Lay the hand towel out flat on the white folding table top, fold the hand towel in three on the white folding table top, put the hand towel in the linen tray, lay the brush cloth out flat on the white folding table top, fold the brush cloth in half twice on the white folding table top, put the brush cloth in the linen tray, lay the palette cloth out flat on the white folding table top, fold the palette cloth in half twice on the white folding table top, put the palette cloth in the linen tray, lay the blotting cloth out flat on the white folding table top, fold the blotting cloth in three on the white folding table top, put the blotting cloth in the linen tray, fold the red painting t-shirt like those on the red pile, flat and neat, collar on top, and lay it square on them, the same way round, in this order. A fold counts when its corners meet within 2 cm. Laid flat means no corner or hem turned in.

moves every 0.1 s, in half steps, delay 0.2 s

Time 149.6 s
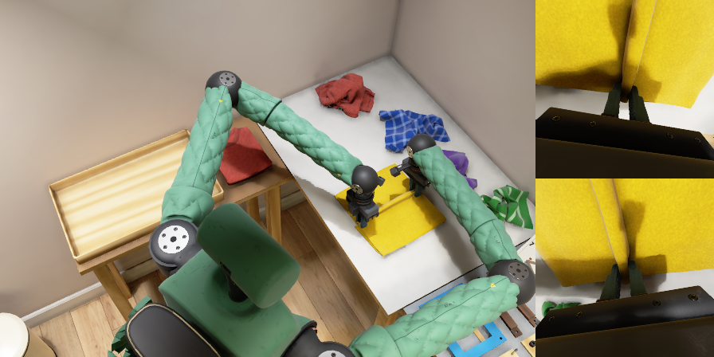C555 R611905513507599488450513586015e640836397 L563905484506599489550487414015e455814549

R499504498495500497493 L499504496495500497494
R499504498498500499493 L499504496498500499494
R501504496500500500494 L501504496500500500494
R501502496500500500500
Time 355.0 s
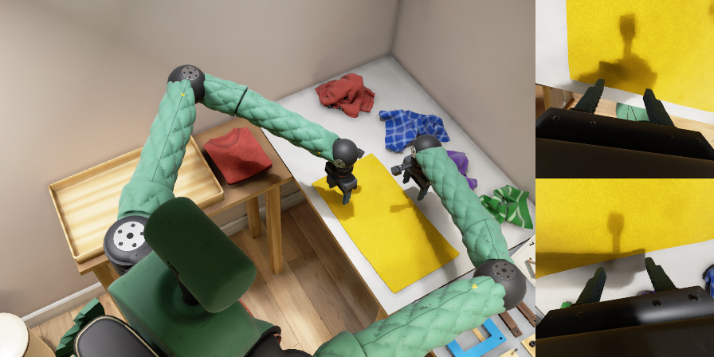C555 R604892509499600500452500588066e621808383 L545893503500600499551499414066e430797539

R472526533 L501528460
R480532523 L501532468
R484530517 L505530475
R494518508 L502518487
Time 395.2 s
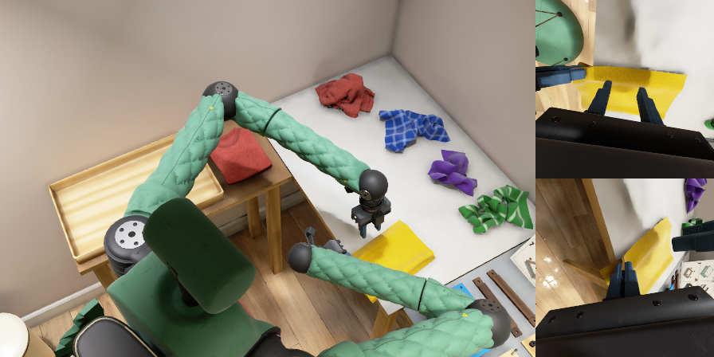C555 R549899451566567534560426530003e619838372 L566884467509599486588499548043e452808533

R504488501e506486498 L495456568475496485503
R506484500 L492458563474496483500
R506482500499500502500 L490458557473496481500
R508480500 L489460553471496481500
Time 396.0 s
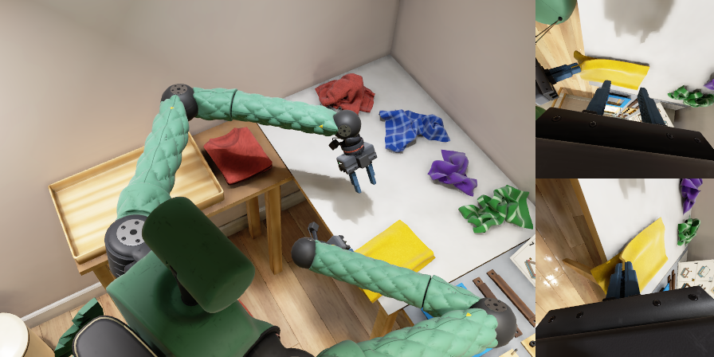C555 R551894452565568534561427531003e621834370 L563866495533582453585497553046e420816538

R511478501 L488460550471496481497e471536494
R511478501 L488462550471496481500
R511478501501500502500 L490462551471496481500
R511480501 L488462552471498481500
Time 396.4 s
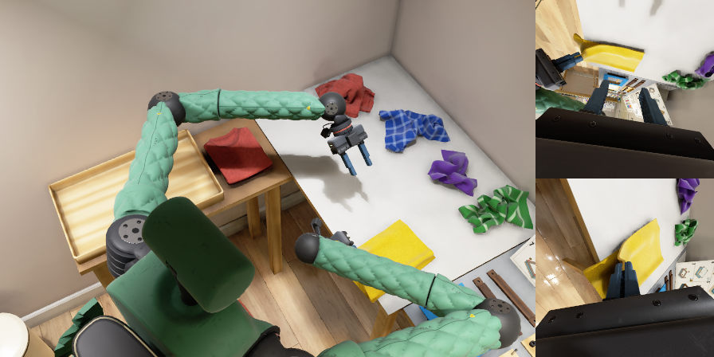C555 R553890453564569533562428532003e622831369 L561858507544565439583497556050e410823538

R511480501499500502500e508482493 L488462552469498480500
R511480501 L488462552469496480500
R511480501 L488462550471496481500
R510478499 L488458550471496481505e505532490
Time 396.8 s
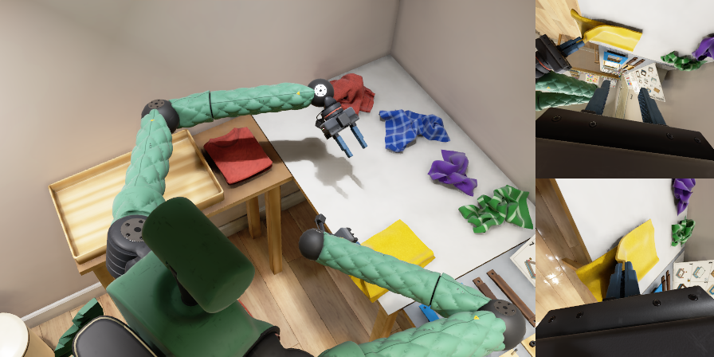C555 R556886454563570533562429532003e624828367 L558851518553544428581498559048e404831536

R510480499499500502500 L489460545474496483500
L493474525484498488500
R503494497 L498490507493500496500
L501496498498500501497
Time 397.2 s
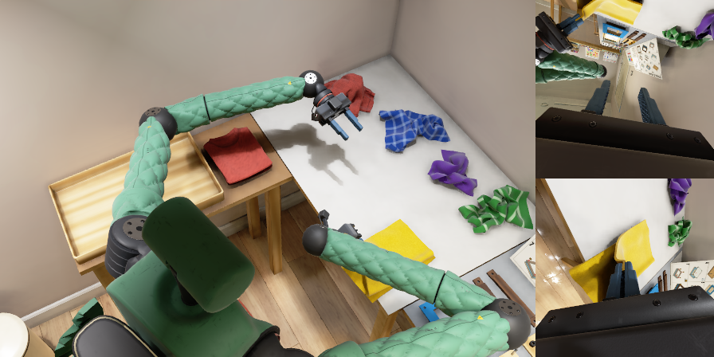C555 R558882454563571532563429532003e625825366 L556843530560521423579500561049e402837534

L501496496500500500500
hold
hold
R499498498
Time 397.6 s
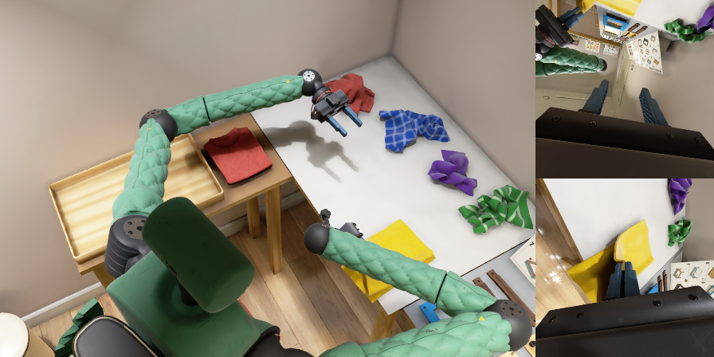C555 R558882454562571532563430532003e625824365 L555842531561518422579500562050e402838533

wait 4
R501498496 L503496495
hold
hold
hold
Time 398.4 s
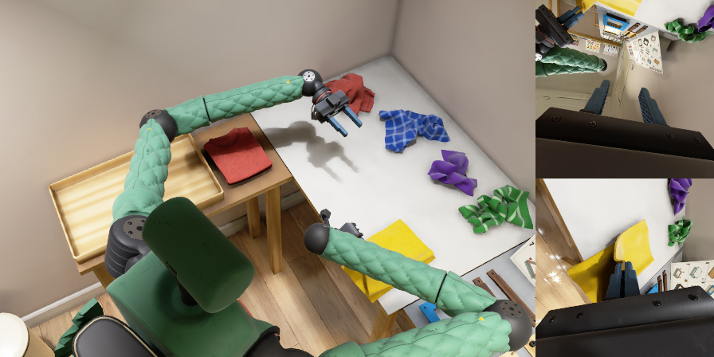C555 R559882454562571532563430532003e625824365 L556842531560517422579500561050e402838533

R513460500497500505500
R526424505495500510500
R533404505495500512500e521442466 L501496496
R532406503495500512500
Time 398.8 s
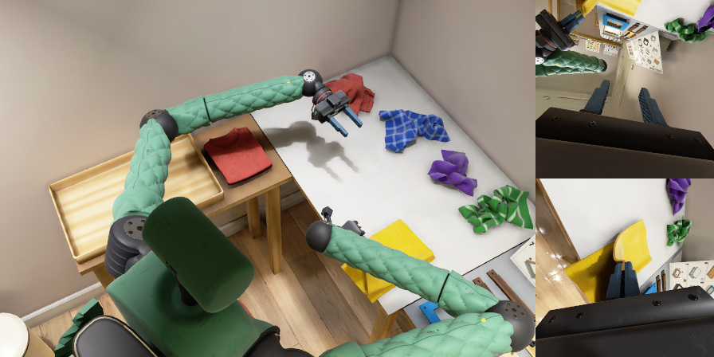C555 R560877455561573531565432533003e626823364 L556842531560517422579500561050e402838533

R531408505493500512500
R531410505493500512500
R529410506493500512500e508450479
R529412506495500512500
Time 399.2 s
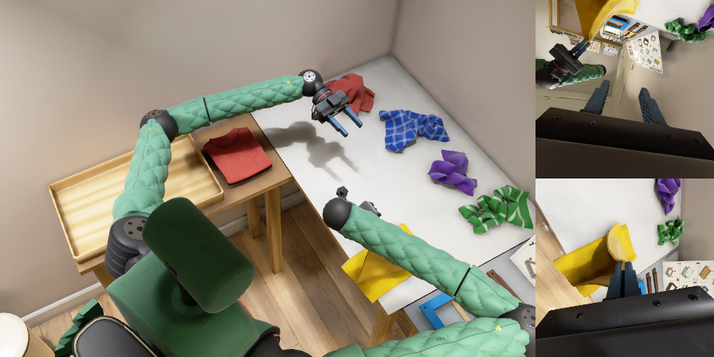C555 R567857456554579528571439536003e630811357 L556842531560517422579500561050e402838533

R529408506495500512500
R531406507495500512500
R528406508497500511500
R526406509501498510500e500462487
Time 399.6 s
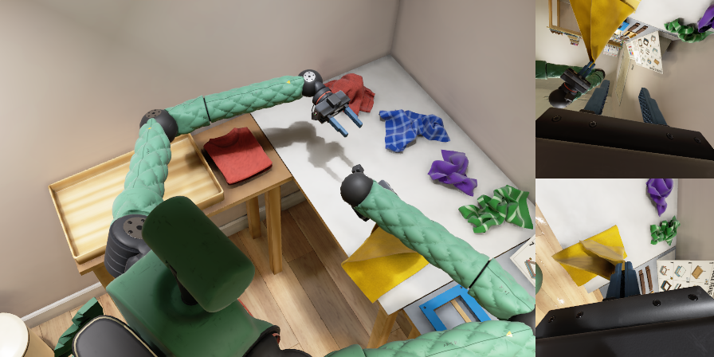C555 R573839458547585525576447539003e632801352 L556842531560517422579500561050e402838533

R521406508503498510500
R519404507505498511500
R516404506505498511500
R516402506505498511500
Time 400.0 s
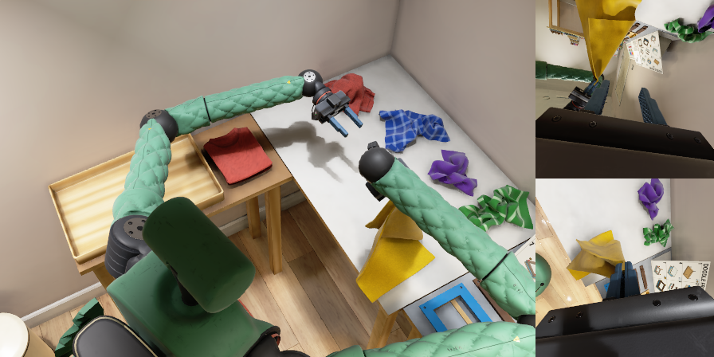C555 R579819461540588525579453539003e633792348 L556842531560517422579500561050e402838533

R516404506505496511500e498468494
R517408507507498510500
R517404507507498510500
R517406507505498511500
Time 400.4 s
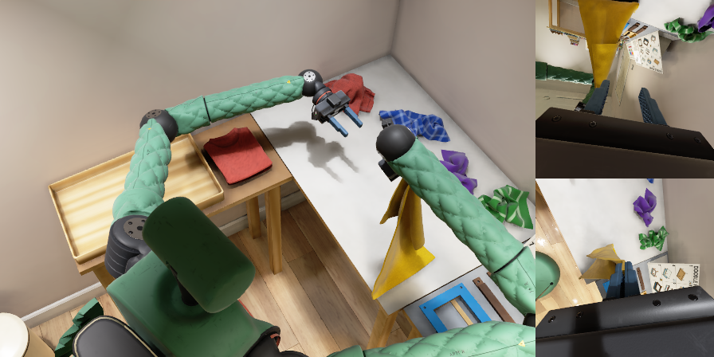C555 R582799463532590530582458539003e633785346 L556842531560517422579500561050e402838533

R521404506505498511500
R520410504505498509500e495476506
R513442500504498505500
hold
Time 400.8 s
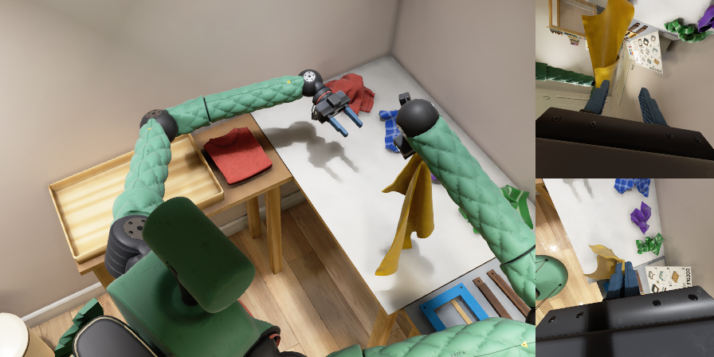C555 R586780465524591534584463539003e632778345 L556842531560517422579500561050e402838533

R501496498
hold
hold
hold
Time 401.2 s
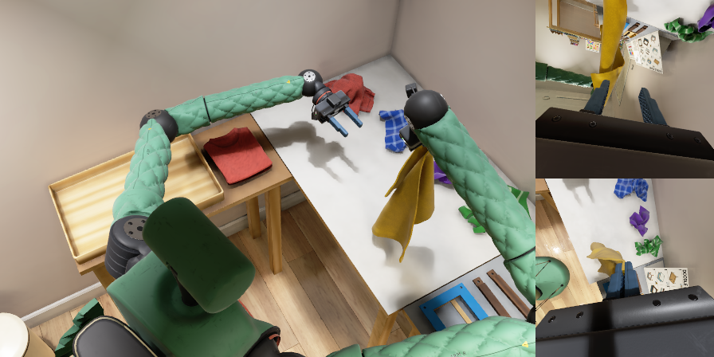C555 R588775465523591535585464539003e632775345 L556842531560517422579500561050e402838533

hold
hold
hold
hold
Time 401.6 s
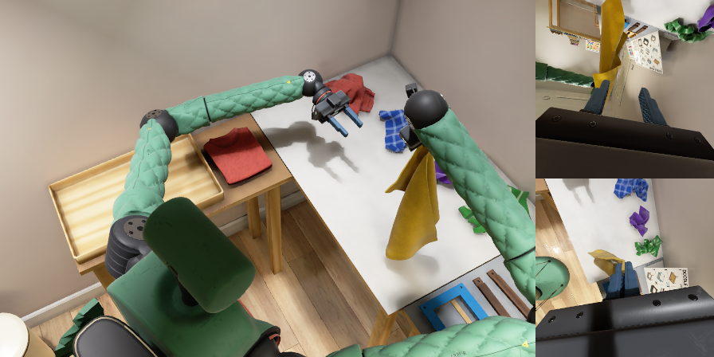C555 R588775465523591535585464539003e632775345 L556842531560517422579500561050e402838533

hold
hold
hold
hold
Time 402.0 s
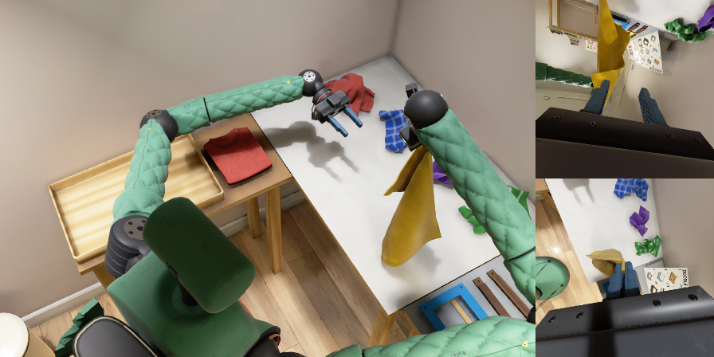C555 R588775465523591535585464539003e632775345 L556842531560517422579500561050e402838533

hold
hold
hold
hold
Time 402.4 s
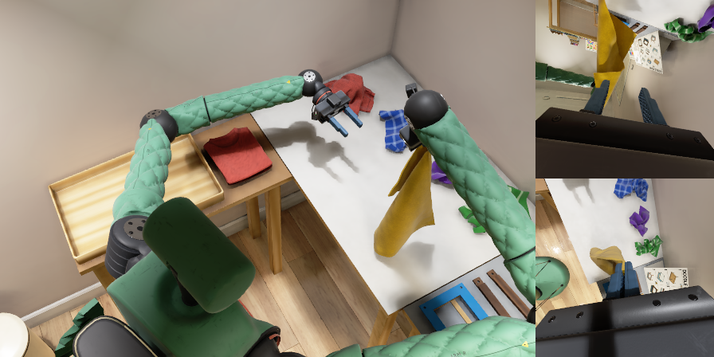C555 R588775465523591535585464539003e632775345 L556842531560517422579500561050e402838533

hold
hold
hold
hold
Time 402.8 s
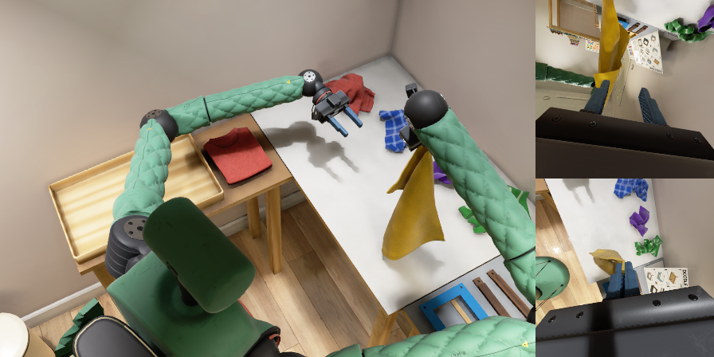C555 R588775465523591535585464539003e632775345 L556842531560517422579500561050e402838533

hold
hold
hold
hold
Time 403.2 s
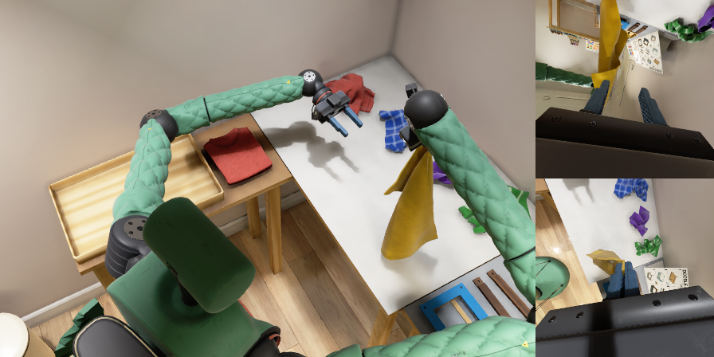C555 R588775465523591535585464539003e632775345 L556842531560517422579500561050e402838533

hold
hold
hold
hold
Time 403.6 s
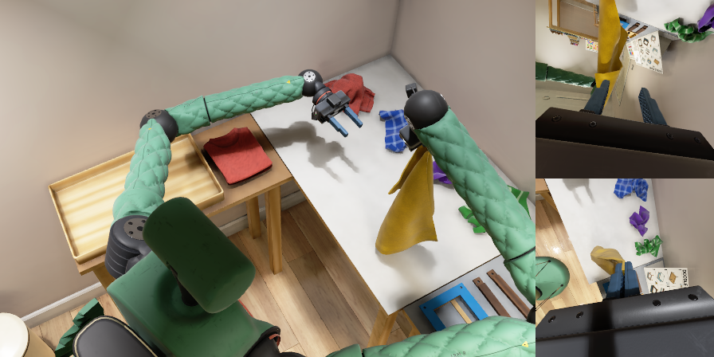C555 R588775465523591535585464539003e632775345 L556842531560517422579500561050e402838533

hold
hold
hold
hold
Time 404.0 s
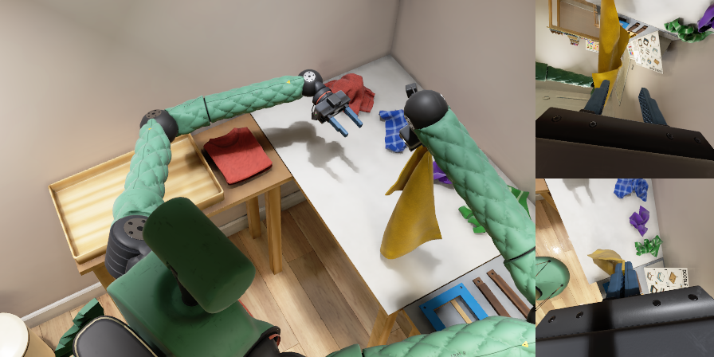C555 R588775465523591535585464539003e632775345 L556842531560517422579500561050e402838533

hold
hold
hold
hold
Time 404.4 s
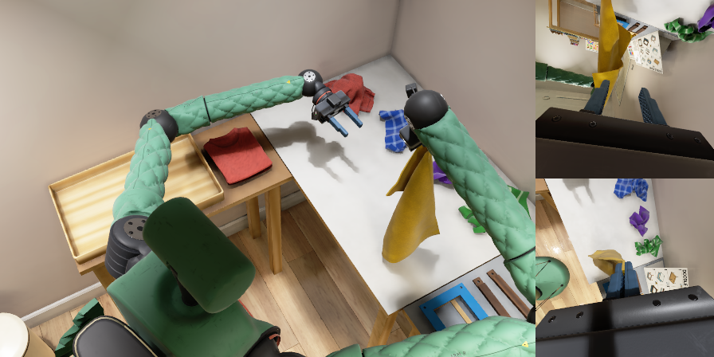C555 R588775465523591535585464539003e632775345 L556842531560517422579500561050e402838533

hold
hold
hold
hold
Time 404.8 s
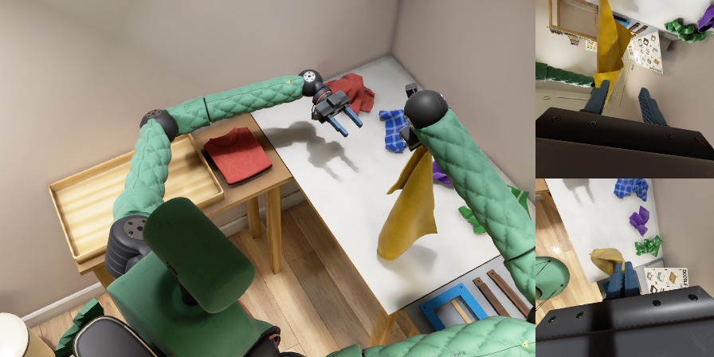C555 R588775465523591535585464539003e632775345 L556842531560517422579500561050e402838533

hold
hold
hold
hold
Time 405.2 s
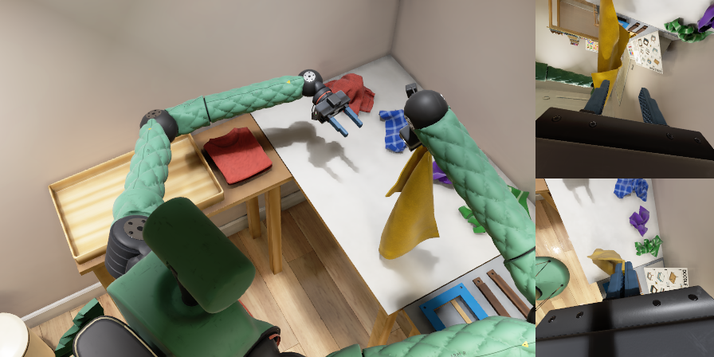C555 R588775465523591535585464539003e632775345 L556842531560517422579500561050e402838533

hold
hold
hold
hold
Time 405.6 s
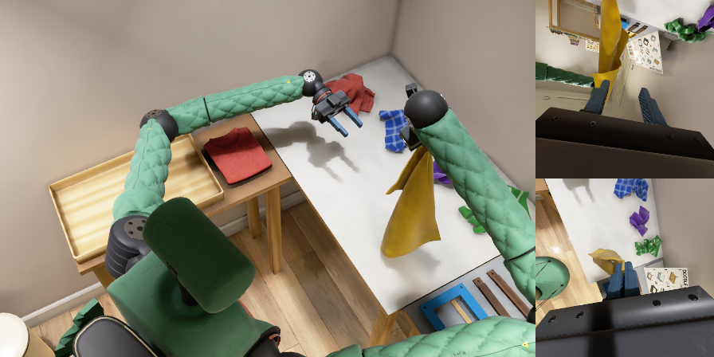C555 R588775465523591535585464539003e632775345 L556842531560517422579500561050e402838533

hold
hold
hold
hold
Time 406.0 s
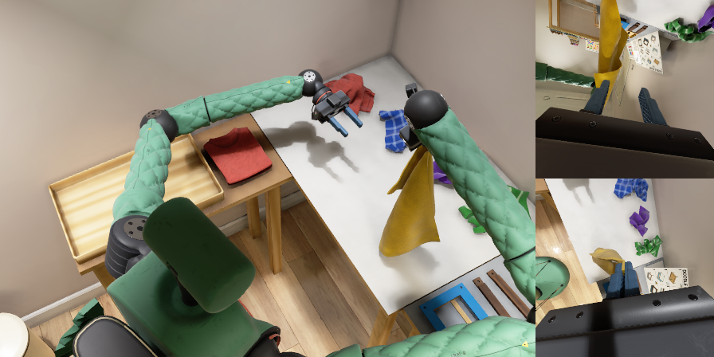C555 R588775465523591535585464539003e632775345 L556842531560517422579500561050e402838533

hold
hold
hold
hold
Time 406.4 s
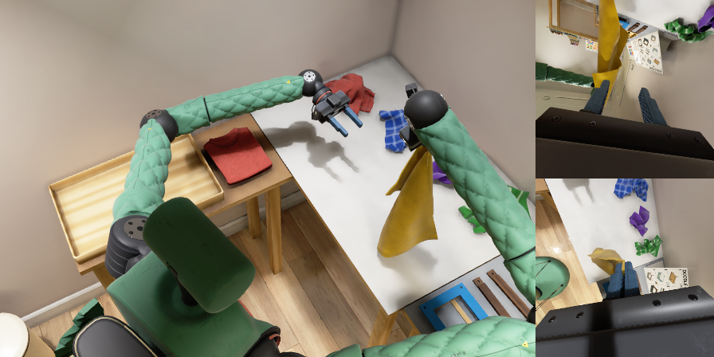C555 R588775465523591535585464539003e632775345 L556842531560517422579500561050e402838533

R498496494502510506500 L500490494502500501500
R498494494503520510500 L500484494
R498494494503526510500e496484501 L498482492503502503500
R498494492503526510500e496468493 L498484492505502503500
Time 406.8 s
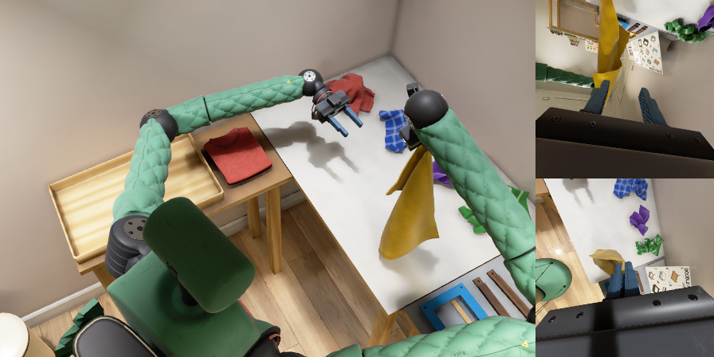C555 R587775465522591535587466535003e632775345 L556841530560518422579500561050e402838534

R498492492503526510500 L500482492505502503500
R498492494503524511500 L500480492505502503500
R501498496503524511500e498504509 L500484492503502503500
R500496494503524510500 L500482492503502503500
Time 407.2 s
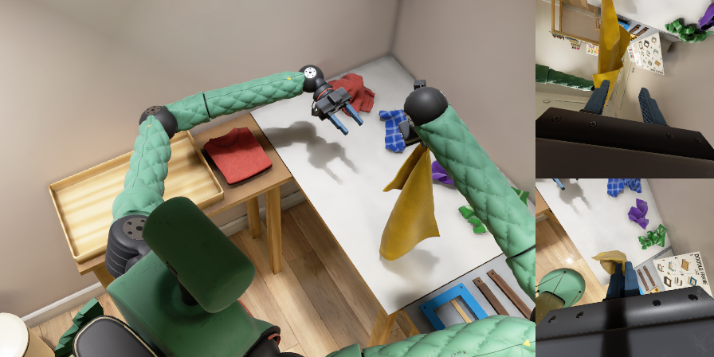C555 R587774464522592532594471517003e631770344 L555838529559522422580500560050e402835534

R498494492503526510500 L498482492505502503500
R496494493503526510500 L498480492505502503500
R498494494501526510500 L498482492505500503500
R498496494501524510500 L498482492505500503500
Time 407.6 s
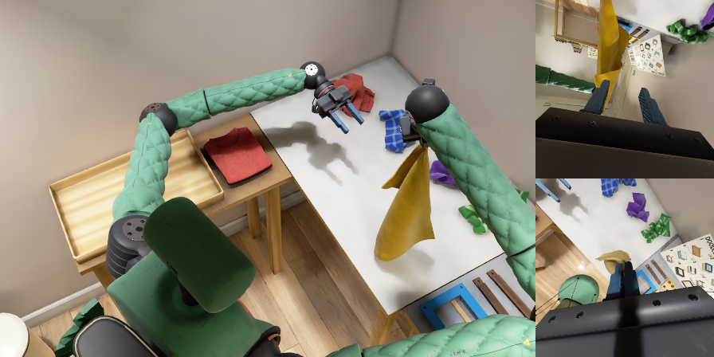C555 R587774464521593530598478499003e631769344 L555835528557525422581500559050e403832535

R498496494503524510500 L498482494503502503500
R500496494503526510500e499502504 L500482494503502503500
R500494494503526511500e497484497 L500484492505502503500
R500492494503526511500e495472491 L497484490505502503500
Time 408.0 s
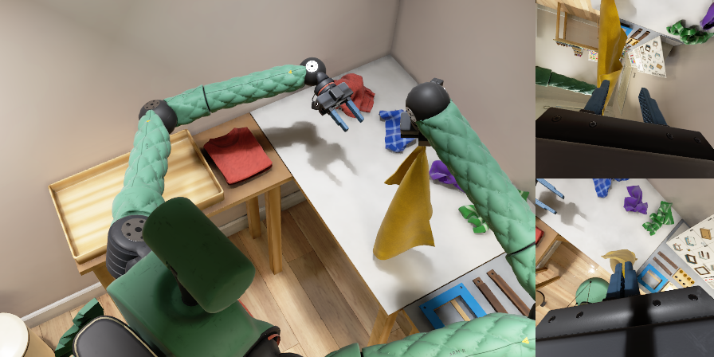C555 R587773463520594528597485481003e630769345 L555832528556528422581500558050e403830536

R498492494503524510500 L498482492505502503500
R498494494503524510500 L498482494
R499496496503526510500 L499480496503502503500
R501496496503526510500 L498484494503502503500
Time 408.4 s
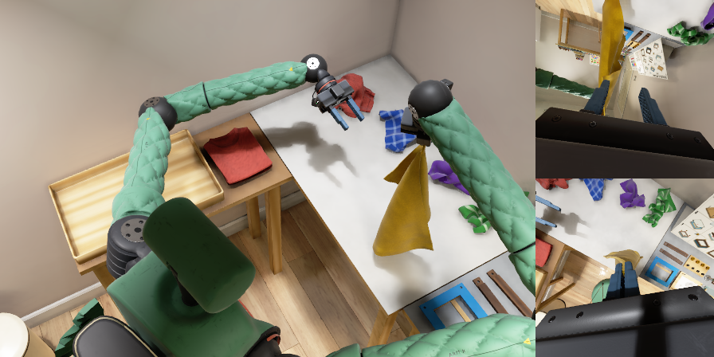C555 R587773463518595526593493463003e630764342 L555829526555532423582500558050e403827537

R498498494503526510500e500502506 L498482492505502503500
R498496492503526511500 L497482490505502503500
R498494492503524511500 L498480492505502503500
R498494494503524510500 L500482492505500503500
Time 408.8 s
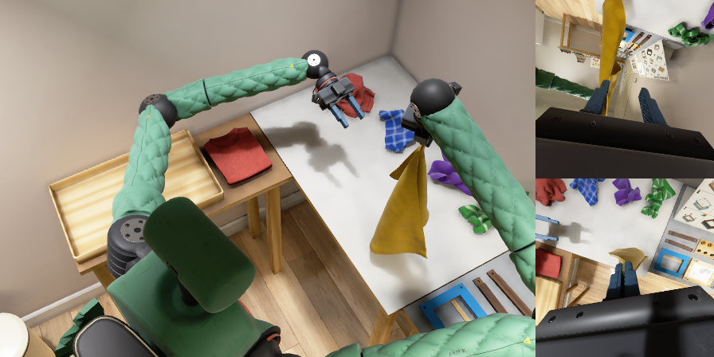C555 R587773462516596525584500446003e630764342 L555826526553535423583500556050e404825537

R499496496503524510500 L500484492505500503500
R499496496503526510500 L498484492503502503500
R498496494503526511500 L498482492503502503500
R498496494503526511500 L498482492505502503500
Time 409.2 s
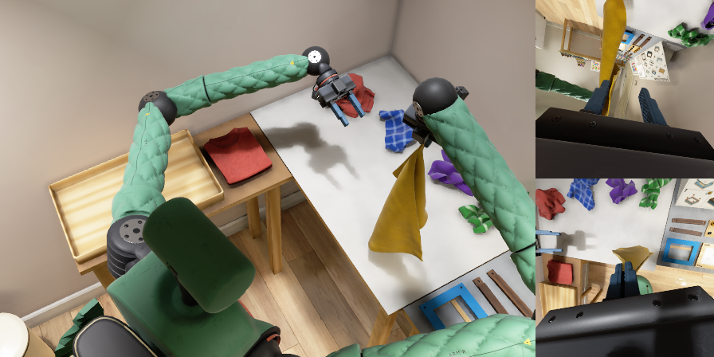C555 R587772462513596524573507432003e630764342 L554823525552539424583500556050e404822538

R498496494503526510500 L498482492505502503500
R498496494503524510500 L498484492e518488503
R499496496502514506500e499502504 L498488494502500501500
hold
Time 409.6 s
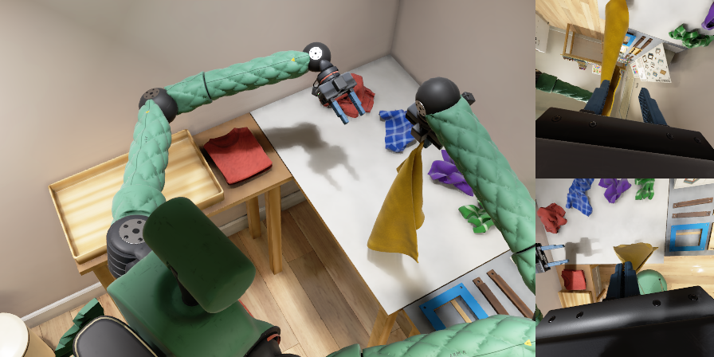C555 R586772461511596524558514420003e630764342 L554820524550542424584500555050e405819538

hold
hold
hold
hold
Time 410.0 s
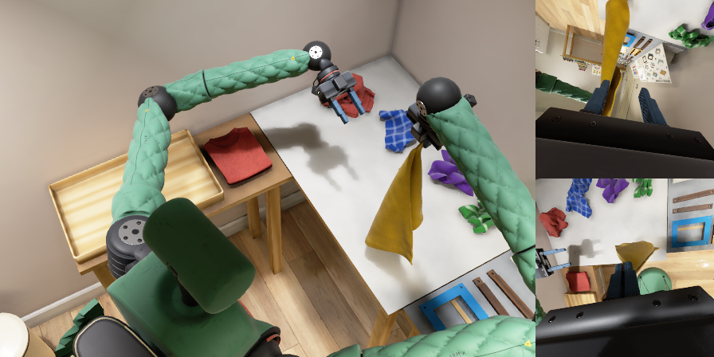C555 R586772461510597524554515417003e630764341 L554819524550543424584500555050e404817539

hold
hold
hold
hold
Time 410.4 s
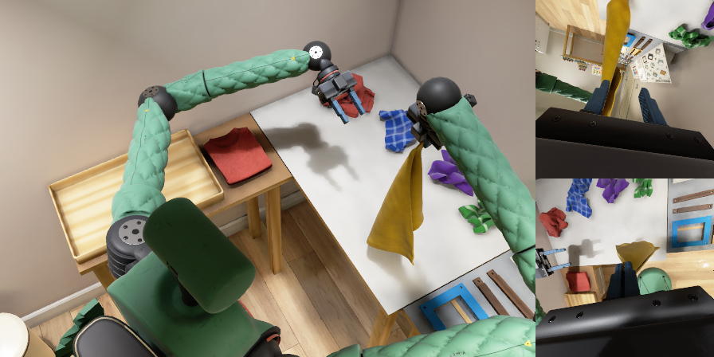C555 R586772461510597524554515418003e630764341 L554819524550543424584500555050e404817538

hold
hold
hold
hold
